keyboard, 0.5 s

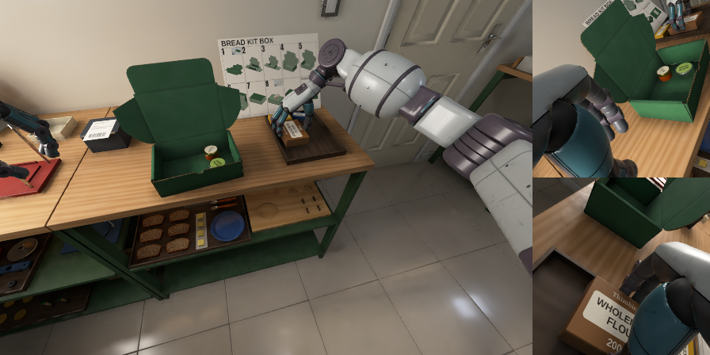R 99 424 644, -1 100 6, -97 0 -25, 80, tips 21 9 153, 30 109 155, 6 109 155. L -460 267 299, 8 98 16, -44 18 -88, 36, tips 21 -30 153, 30 -87 154, 6 -86 154. Base. Camera 1323, 0 73 68, 100 0 0

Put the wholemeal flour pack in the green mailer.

R> a24 r45 s21 x15
